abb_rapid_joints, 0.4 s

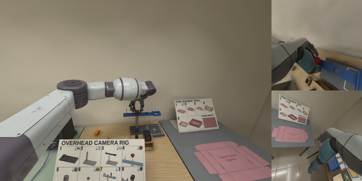R joints 35 95 14 101 91 -75 13, 619 -607 1245, 0 0 -100, 100 0 0, 119, tips 21 -13 152, 30 130 154, 6 130 155. L joints 125 37 -102 79 67 -103 118, 867 321 1050, 0 -1 -100, -18 -98 1, 45, tips 21 -25 153, 30 -90 155, 5 -90 154. Torso joints 450. Base. Head 25 17. Camera 216 39 1452, 87 40 -30, 42 -91 0
T_ROB_R: MoveAbsJ [34.6,94.6,14.1,101.3,91.2,-75.1,12.8], vmax, fine, tool0;
T_ROB_R: g_MoveTo 119.0;
T_ROB_R: Set_thumb [21.3,-13.5,151.9];
T_ROB_R: Set_index [30.0,129.6,153.6];
T_ROB_R: Set_middle [5.7,130.2,154.5];
T_ROB_L: MoveAbsJ [125.3,37.1,-102.5,78.8,66.7,-103.0,117.9], vmax, fine, tool0;
T_ROB_L: g_MoveTo 45.0;
T_ROB_L: Set_thumb [21.2,-25.0,153.3];
T_ROB_L: Set_index [29.7,-90.5,154.7];
T_ROB_L: Set_middle [5.3,-90.3,154.4];
Set_torso [449.7];
Set_base [0.0,0.0,0.0];
Set_head [24.5,17.3];

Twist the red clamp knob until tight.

T_ROB_R: MoveAbsJ [34.4,94.6,14.0,101.4,91.1,-74.9,12.9], vmax, fine, tool0;
T_ROB_L: MoveAbsJ [128.9,23.9,-117.4,54.4,94.7,-112.9,150.1], vmax, fine, tool0;
T_ROB_L: g_MoveTo 36.9;
T_ROB_L: Set_thumb [21.2,-30.5,153.3];
T_ROB_L: Set_index [29.7,-85.0,154.7];
T_ROB_L: Set_middle [5.3,-85.3,154.4];
Set_torso [451.1];
Set_base [0.0,0.1,0.0];
